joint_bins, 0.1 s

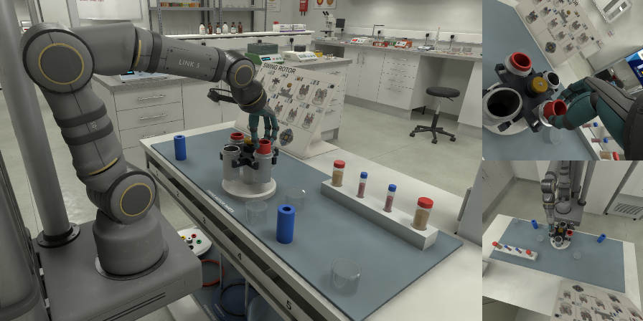R joints -13 -22 -15 126 6 39 -22, 407 7 166, 2 -4 -100, 97 26 1, 30, tips 12 17 104, 18 59 105, 3 60 105. Torso joints 501. Base. Camera -66 -589 462, 51 75 -42, 83 -56 1

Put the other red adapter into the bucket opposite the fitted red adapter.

128 129 127 129 129 126 127 49 127 123 130 128 130 129 128 130 130 128 128 128 128
